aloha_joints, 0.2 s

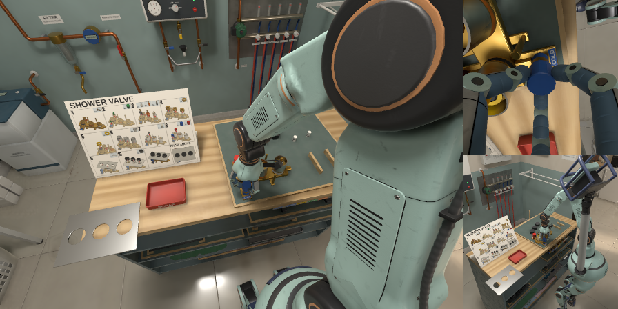R joints -6 13 129 -2 31 -125, 348 41 80, -1 0 -100, -68 73 1, 26, tips 0 -21 146, 19 11 146, -17 10 146. Torso joints 285. Base. Head -17 52. Camera 44 188 669, 59 -18 -78, -30 -96 0
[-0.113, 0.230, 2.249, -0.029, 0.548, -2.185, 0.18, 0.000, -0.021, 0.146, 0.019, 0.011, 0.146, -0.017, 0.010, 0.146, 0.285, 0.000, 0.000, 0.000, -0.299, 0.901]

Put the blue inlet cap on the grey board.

[-0.114, 0.227, 2.250, -0.028, 0.551, -2.185, 0.08, 0.000, -0.007, 0.140, 0.002, 0.002, 0.138, -0.002, 0.000, 0.137, 0.285, 0.000, 0.000, 0.000, -0.299, 0.901]
